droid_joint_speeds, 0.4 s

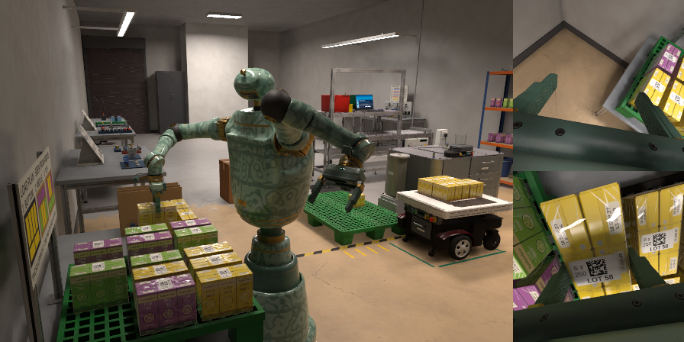R joints 87 67 -103 116 -129 84 40, 404 -324 301, 1 1 -100, -23 -97 -1, 75. L joints 129 26 88 135 55 131 -18, 220 558 515, 74 16 -66, 21 -98 0, 110. Torso joints 323. Base. Camera 983 1283 838, -56 -80 -22, -82 58 0

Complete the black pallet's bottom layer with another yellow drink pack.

[-0.31, -0.04, -0.04, -0.17, -0.09, -0.35, 0.10, 0.43, 0.00, 0.00, 0.00, 0.00, 0.00, 0.00, 0.00, 0.00, 0.000, 0.000, 0.000, 0.000]
